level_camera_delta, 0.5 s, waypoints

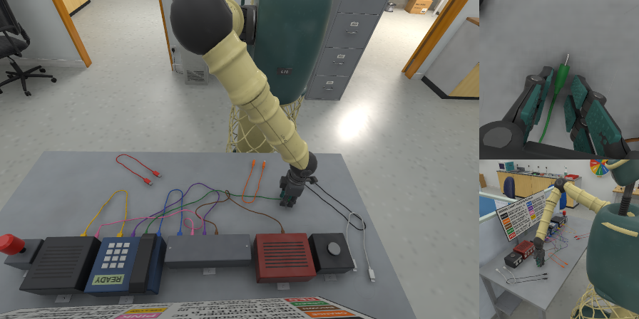R 236 755 433, 0 100 0, -14 0 -99, 27. Base. Camera 1593, 5 77 64, 100 -6 0

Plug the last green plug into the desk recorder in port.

R500502500500501500473 B500500501
